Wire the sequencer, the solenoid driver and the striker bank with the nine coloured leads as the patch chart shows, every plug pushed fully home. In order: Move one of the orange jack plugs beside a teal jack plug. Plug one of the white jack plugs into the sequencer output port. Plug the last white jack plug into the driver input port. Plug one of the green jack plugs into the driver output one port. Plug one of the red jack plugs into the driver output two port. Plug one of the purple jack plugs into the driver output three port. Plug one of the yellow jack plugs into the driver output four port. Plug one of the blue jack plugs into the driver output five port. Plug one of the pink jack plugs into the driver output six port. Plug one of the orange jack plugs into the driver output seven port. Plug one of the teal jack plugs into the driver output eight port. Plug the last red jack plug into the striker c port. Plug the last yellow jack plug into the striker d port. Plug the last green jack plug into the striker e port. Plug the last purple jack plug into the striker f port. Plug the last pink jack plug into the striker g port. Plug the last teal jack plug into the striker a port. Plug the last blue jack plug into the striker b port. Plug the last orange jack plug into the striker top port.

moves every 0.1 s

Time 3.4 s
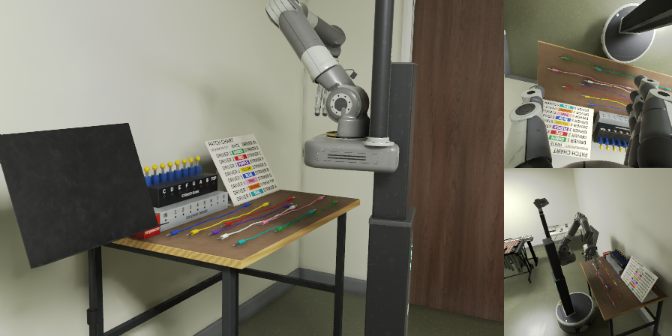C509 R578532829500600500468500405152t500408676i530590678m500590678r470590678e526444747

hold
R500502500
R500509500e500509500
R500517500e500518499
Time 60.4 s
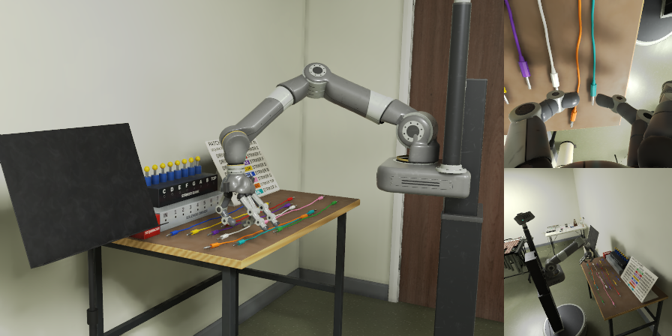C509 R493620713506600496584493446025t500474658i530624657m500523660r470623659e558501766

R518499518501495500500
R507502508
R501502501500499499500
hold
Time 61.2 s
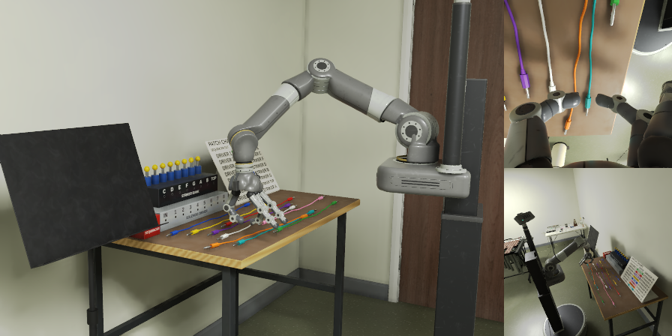C509 R498621718506600496587493450024t500475658i530624657m500523660r470623659e561499770

R501500501
hold
hold
hold
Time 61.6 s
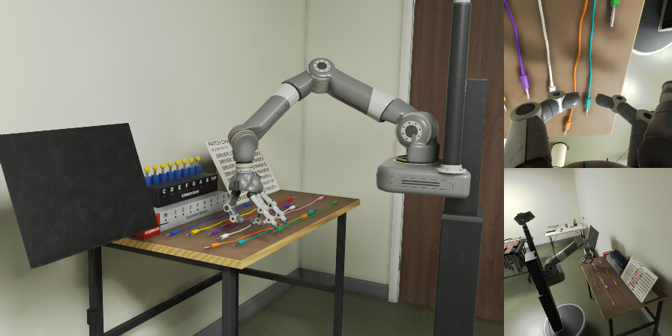C509 R498621718506600496587493450024t500475658i530624657m500523660r470623659e561498770

B504500500
B517500500
B532500500
B540500500
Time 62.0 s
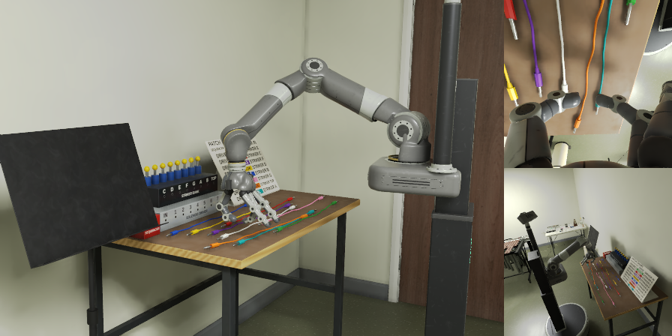C509 R489621722506600496587493450024t500475658i530624657m500523660r470623659e554498773

B538500500
B526500500
hold
hold
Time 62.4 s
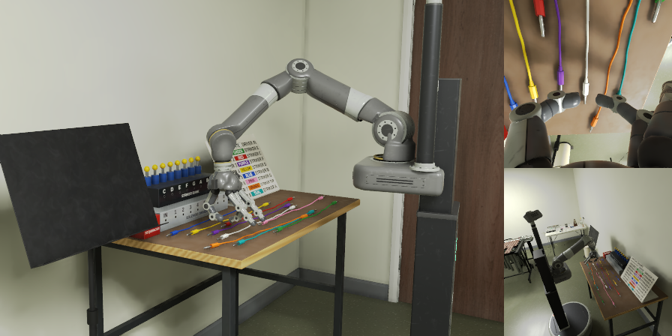C509 R480621725507600496586492450024t500475658i530624657m500523660r470623659e544499777

R498500492 B500500500
R491504485
R488509481
R490512480
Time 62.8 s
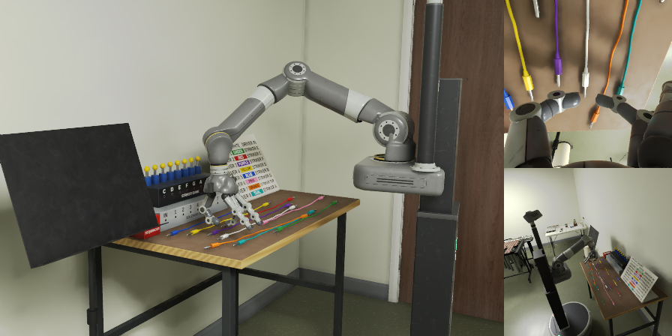C509 R477623719507600496587492450024t500475658i530624657m500523660r470623659e540501773

R493517485
R496522492
R498520497500500501500
R500515499t500503500m500496500r500502498
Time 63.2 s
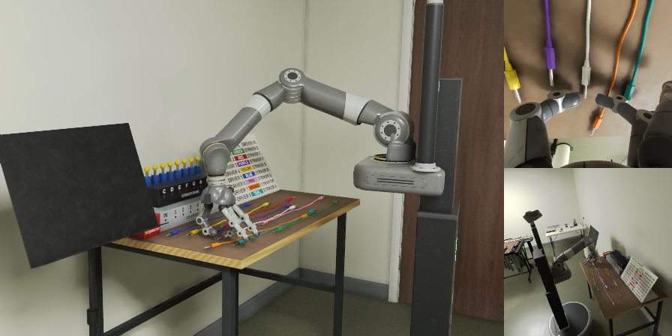C509 R475632715506600497586493450024t500475658i530624657m500523660r470623659e536507769

R500509500t500504500m500495500
R500505501m500495500
R500502501t500504500m500495500
Rt500503500m500495500
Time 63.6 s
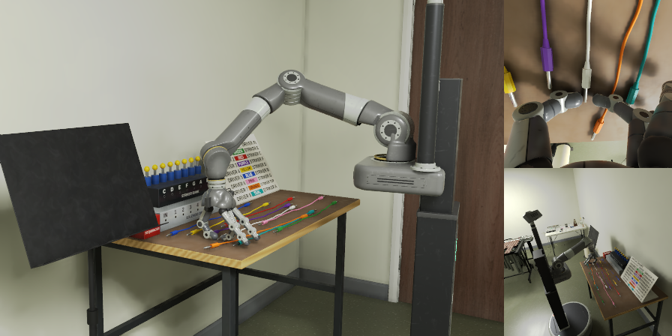C509 R475634715506600496587493450014t500479658i530624657m500517660r470622660e535509769

Rt500503500m500495500
Rt500504500m500495500
Rt500504500m500495500
Rt500504500m500495500
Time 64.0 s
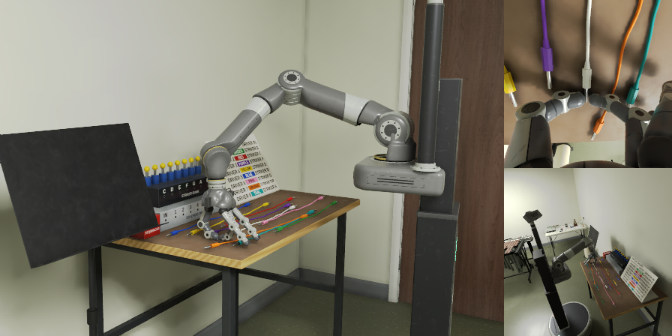C509 R475634716506600496587493450004t500483658i530624657m500511660r470622660e535509769

Rt500505500m500495500
Rt500505499
Rt500503498m500495497r500502498
R500498500t500501498i500497503r500501499
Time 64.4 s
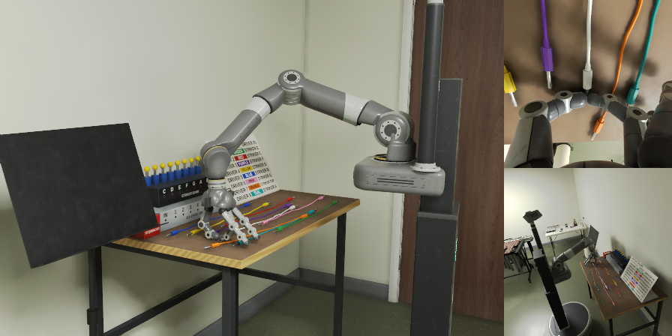C509 R475634715506600496587493450000t500486658i530624657m500508660r470621660e535509769

R500489500499500498500t500503498i500495504m500493496r500499500
R500480500498500496500t500504498i500494505r500499500
R500475501496500493500t500505498m500493497r500499500
R500476500495500492500t500505497i500495504m500492496e502502506
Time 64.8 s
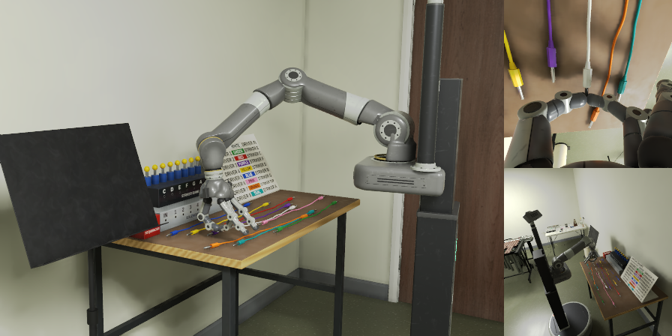C509 R475625716513599492586485451000t500486658i530619662m500508660r470615665e536507770

R499485500t500506497i500495504m500491495r500503498e500503504
R500495500499500498500i500495503m500490494
hold
Rt500507496i500498502m500488493r500502498
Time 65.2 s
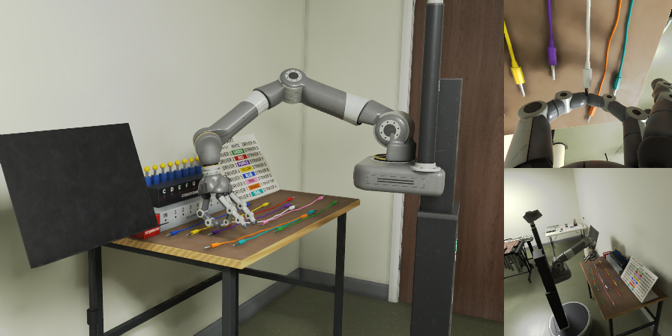C509 R475622715516598490585481451000t500486658i530613666m500507660r470617664e537508771

hold
Rt500508495i500497502m500487492r500500499
R499500499500501500500t500509495i500501499r500502499
R491501495500502500500m500486491
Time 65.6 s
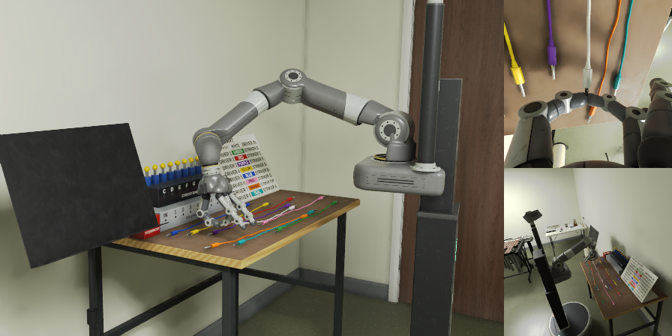C509 R475622715516598490585481450000t500486658i530612667m500507660r470614666e536508771

R482502490500504500500i500499501m500485490r500503498
R474505485501509500500
R469509482501514501500t500510494i500497502m500483489r500499500
R472515484501516502500
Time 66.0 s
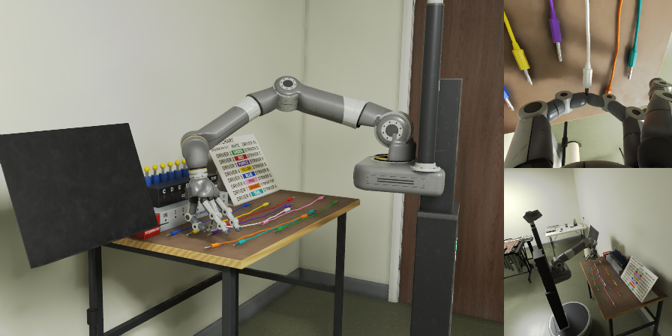C509 R463626708514598489576482437000t500486658i530610668m500507661r470613667e531515763

R478520488501515502500t500511494m500482488r500499500
R487518493500510501500t500511493i500498501m500481487
R494514497500505501500t500509495m500485491r500504498
R499507500t500503498i500499500m500495497r500503498
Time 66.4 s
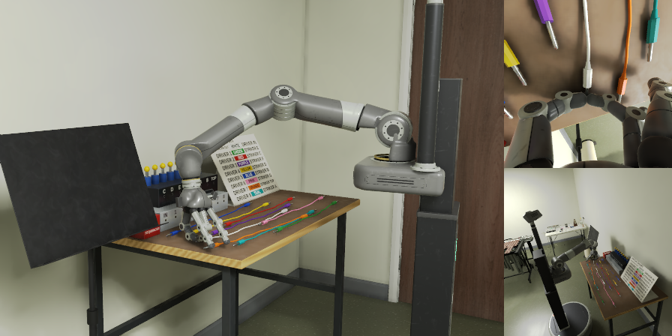C509 R458633706512599488567483428000t500486658i530608669m500507661r470610669e528522757

R500502500t500499500i500502499m500501500r500502499
Rt500497500i500502499m500502500r500499501
Rt500496500m500504500r500499501
Rt500494500i500502498m500509500r500502499
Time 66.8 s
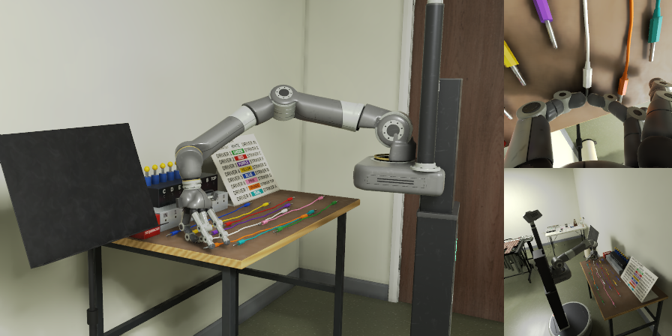C509 R458633706511599488567483428003t500483658i530611668m500510661r470610669e528522757

Rt500489500i500508494m500514499r500508494
Rt500492500i500511492
Ri500510492m500507500r500508494
Ri500506495r500506495
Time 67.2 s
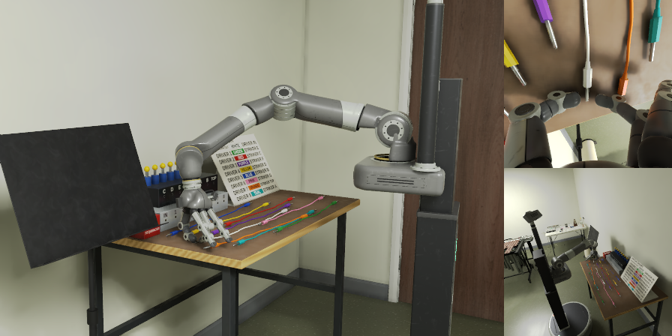C509 R458633706511599488567483428024t500475658i530621660m500522660r470618663e528522757

Ri500503497r500505495
Ri500505496r500505496
Rr500505496
Rt500501500
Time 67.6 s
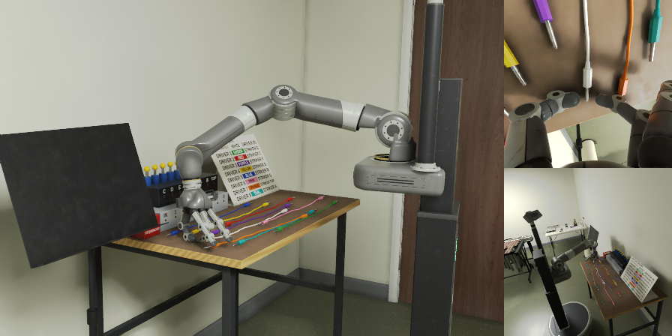C509 R458633706511599488567483428025t500475658i530624658m500522660r470623659e528522757

hold
hold
R500498500
R502489502
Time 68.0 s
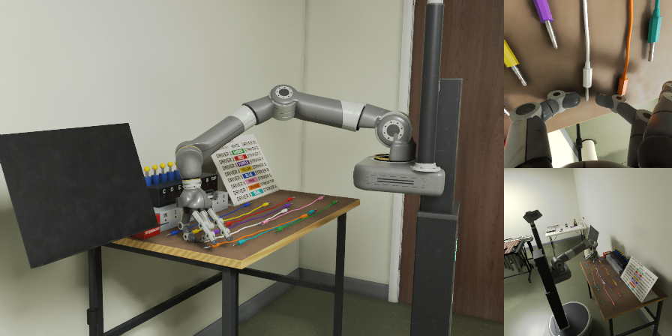C509 R458632706511599488567483428024t500475658i530625657m500522660r470625657e528522757

R505480504
R511474510503500503500
R516475515506500505500e515465515
R516481514505500504500
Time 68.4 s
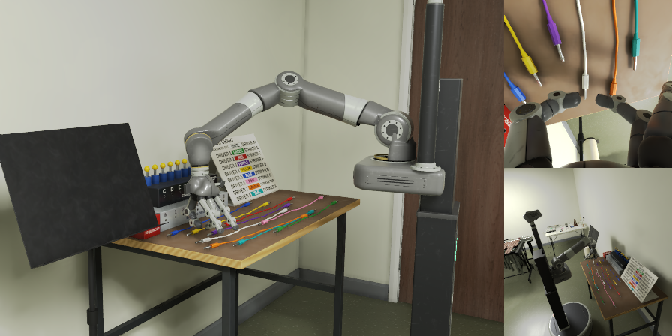C509 R463622710506600493568491427024t500476658i530625657m500522660r470625657e533510762

R513489511503500502500
R507496506
hold
R500500500500500500500
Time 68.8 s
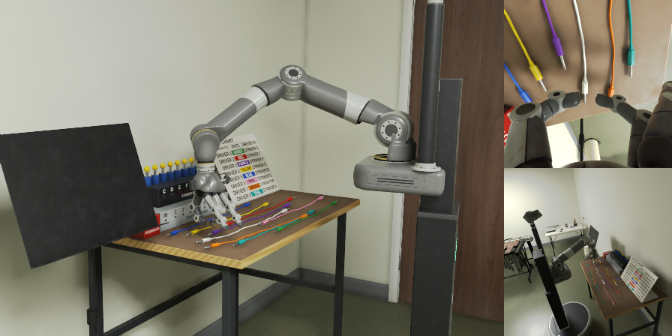C509 R466620713505600495568493427024t500476658i530625657m500522660r470625657e535505765

hold
hold
R500508500
R501517500500499500500
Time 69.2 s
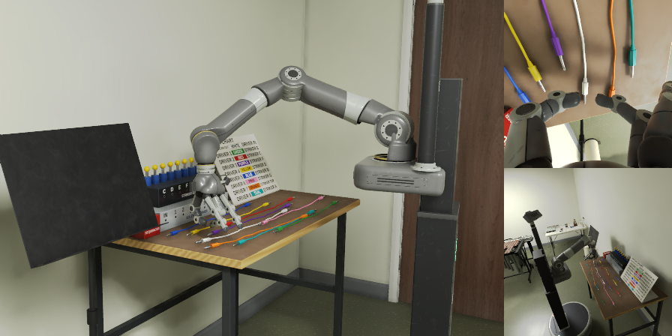C509 R466623713505600495568493427024t500476658i530625657m500522660r470625657e535506765

R501522500
R501522500500499500500
R501519500
R500515500t500504500m500496500
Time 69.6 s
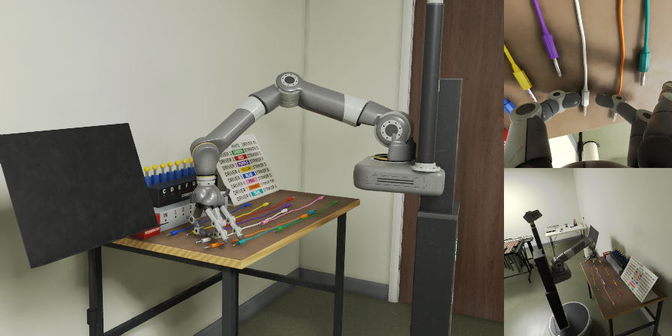C509 R466631713505600495569493428023t500476658i530625657m500522660r470625657e533511764

R500511500t500505500m500495500
R500507500m500495500
R500503500t500504500m500495500
Rt500503500m500495500
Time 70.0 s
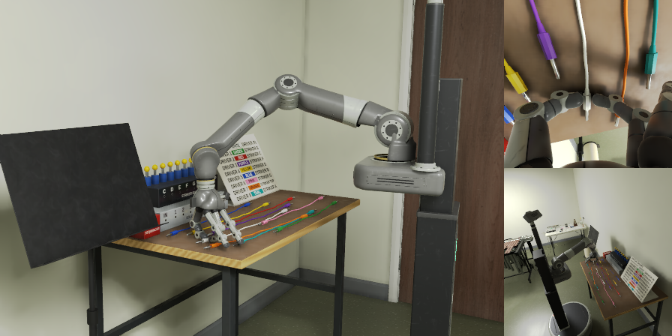C509 R466634713505600495569493428012t500481658i530625657m500516660r470625657e532513764

Rt500503500m500495500
Rt500503500m500495500
Rt500502498i500499501m500495497r500499501
R500499501t500508494i500496504m500485490r500495505
R500490501499500499500t500514491i500493506m500476483r500493506
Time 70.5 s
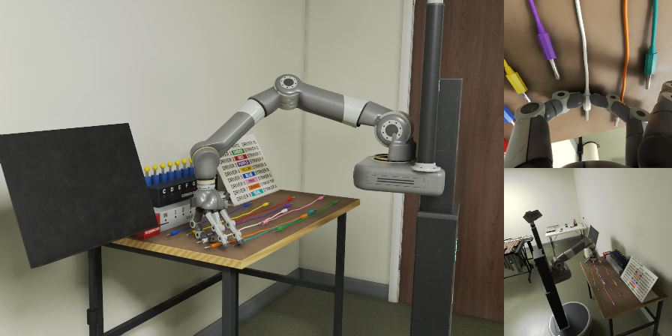C509 R466634713505600495569493428007t500482657i530624658m500513660r470624658e532513764

R500478500497500497500t500516490i500491507m500475482r500492507
R500472500494500495500t500516490i500491507m500474483r500491507
R500474500493500494500i500494505r500493505
R499485501495500495500t500516491i500497502r500494504
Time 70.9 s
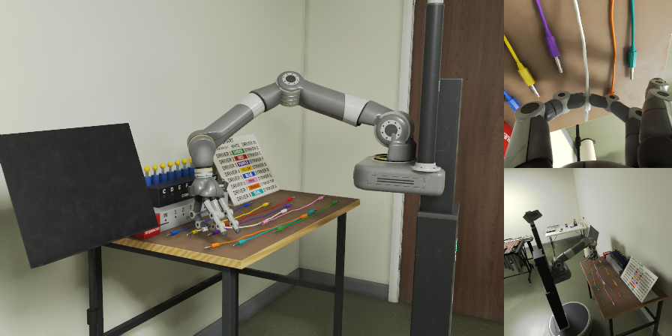C509 R466624713511599488568484429005t500483656i530610669m500511659r470612667e534510767

Rr500495503
R500500499i500499501r500494503
Ri500497502r500494504
Rr500493504
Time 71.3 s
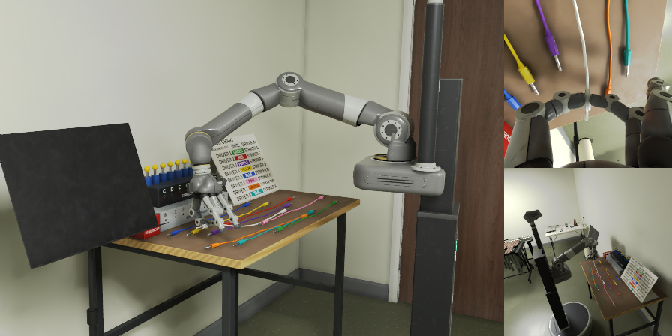C509 R466622712513598486568481429005t500484657i530608670m500512659r470605671e534511767

R501498501
R502486503r500498501
R503471507r500498501e509484507
R506456515e516474512
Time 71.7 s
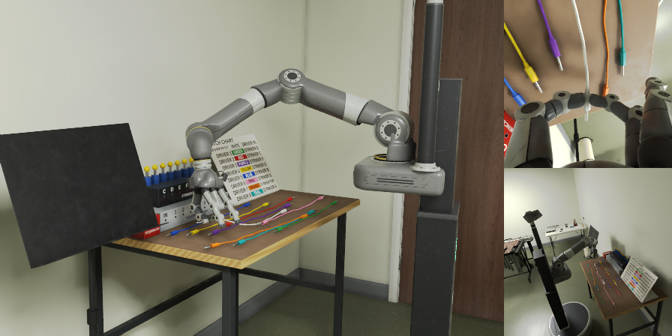C509 R467616714513598486568481429005t500484657i530606671m500512659r470601674e536507769

R510448522e521467514
R512446527e525465515
R513447529500502499500e527468515
R514449531500505499500
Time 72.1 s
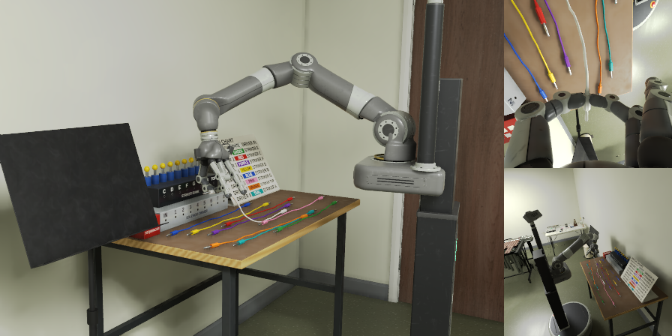C509 R472593725512598486567481428005t500484657i530606671m500512659r470600675e547492776

R516450533500508499500
R516450534500510499500
R516452535500511499500
R516453535500512499500
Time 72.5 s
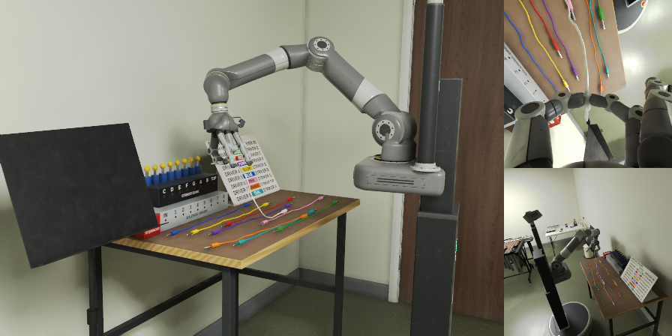C509 R478571740510598484556482420005t500484657i530606671m500512659r470600675e563478780

R517453537500513499500
R517453537500513499500e532479504
R517454537500513499500
R516455538500513499500
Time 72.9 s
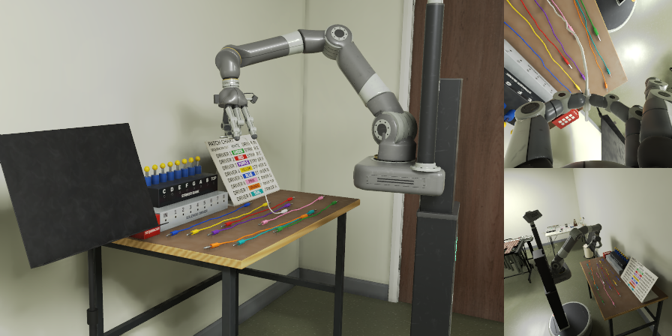C509 R486551756506598483539482410005t500484657i530606671m500512659r470600675e578467782

R517455537499513499500
R517457536499513498500
R516460535500514498500
R514463533500514499500
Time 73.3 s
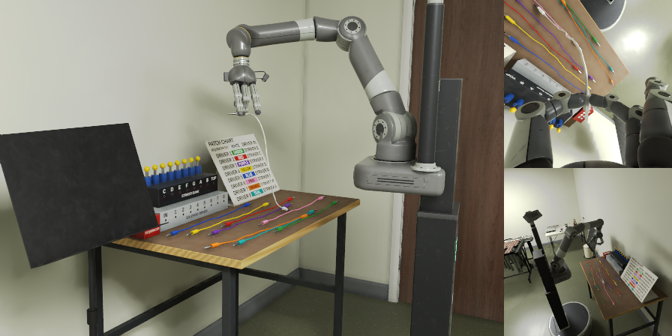C509 R492534770504598481523480405005t500484657i530606671m500512659r470600675e589460779

R513464530500514499500
R512466528500515499500
R510468525500515499500
R507470519500512500500
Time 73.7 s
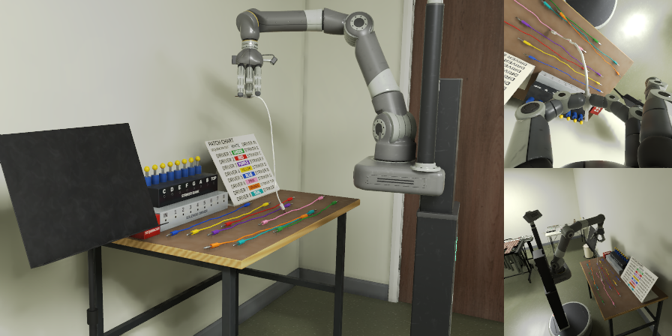C509 R498516784499598480498480402005t500484657i530606671m500512659r470600675e595457777

R503475512500508500500
R497484505500504499500
R491495499
R482506495
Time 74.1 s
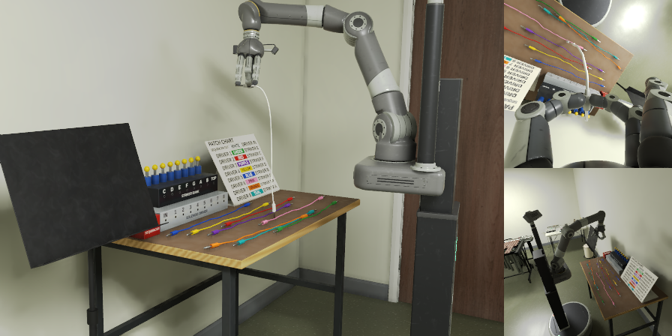C509 R497509787498598480491480403005t500484657i530606671m500512659r470600675e593458776

R476515493
R472520488
R471523483499501500500e479514508
R471525480498502501500e480514508
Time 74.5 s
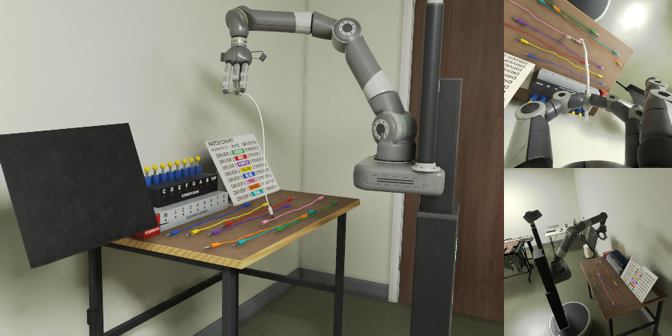C509 R486517782499598479490479403005t500484657i530606671m500512659r470600675e583463780

R471528478498503501500e481514506
R471530475497503501500
R470532472496504502500
R470536471496505502500
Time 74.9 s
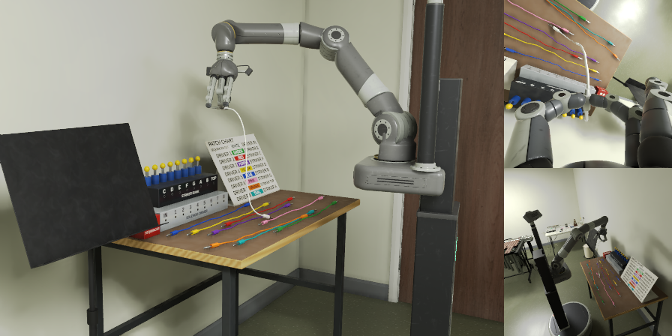C509 R473530771497597475485475404005t500484657i530606671m500512659r470600675e573470782

R470539470496504502500
R471541468495504502500
R472543467495505502500
R474544467495505503500
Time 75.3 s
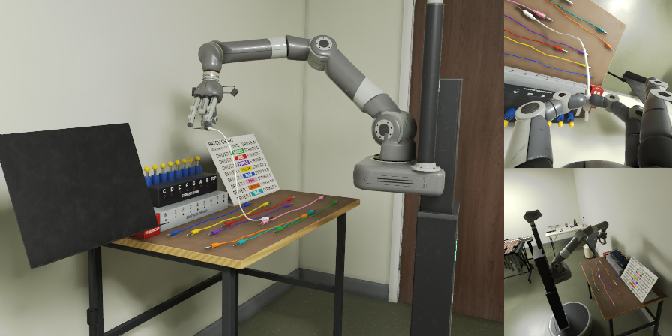C509 R460548757494595469479469407005t500484657i530606671m500512659r470600675e562479782

R475546467495505503500
R477547467495505503500
R479548467495505503500e483524504
R482548467495505503500e484525504
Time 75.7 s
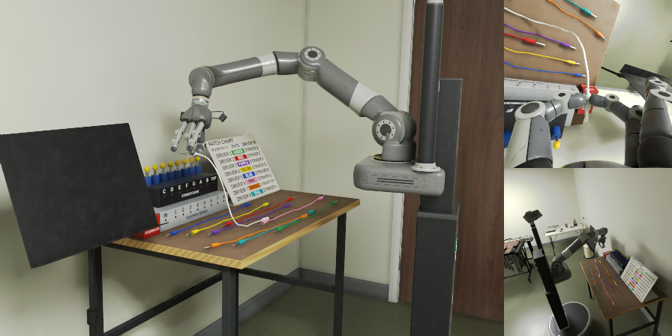C509 R449569742490593463473462411005t500484657i530606671m500512659r470600675e553489782

R484548467495506503500e484525502
R485550468495506503500
R487551469494506504500
R489552471494507504500
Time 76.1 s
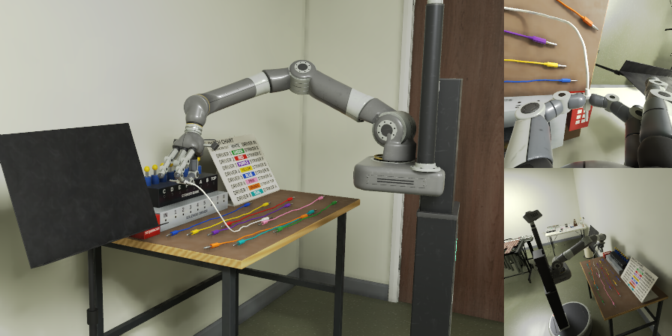C509 R443592728484589458467455417005t500484657i530606671m500512659r470600675e545501782

R491552472493507504500
R490553474492508505500
R489554479492509505500
R487545488495507504500
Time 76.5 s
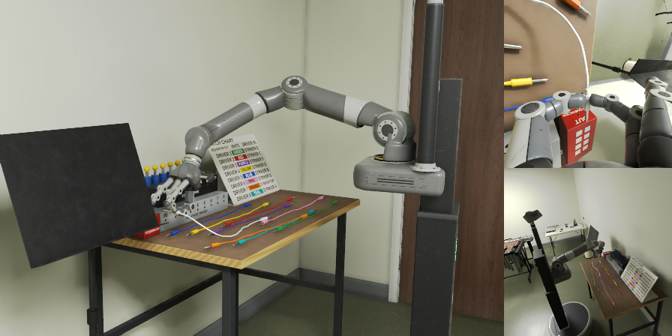C509 R438615716475583451460445427005t500484657i530606671m500512659r470600675e539516783

R485533497497504503500
R486519503
R488510506
R493503504
